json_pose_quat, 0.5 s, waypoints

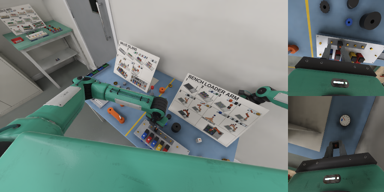R 573 -555 53, 3 31 -95, 100 -9 0, 19. L 373 -26 98, 0 0 -100, -52 -86 0, 34. Base. Camera 129 6 715, 58 8 -81, 14 -99 0
{"right": {"position": [0.573, -0.555, 0.053], "rotation": [0.107, -0.730, -0.665, -0.115], "gripper": 0.019}, "left": {"position": [0.373, -0.026, 0.098], "rotation": [0.000, 0.964, -0.267, -0.002], "gripper": 0.034}, "base": [0.000, 0.000, 0.000]}

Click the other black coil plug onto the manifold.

{"right": {"position": [0.576, -0.500, 0.224], "rotation": [0.093, -0.766, -0.627, -0.108], "gripper": 0.010}, "left": {"position": [0.504, 0.124, 0.090], "rotation": [-0.001, 0.947, -0.321, -0.002]}}
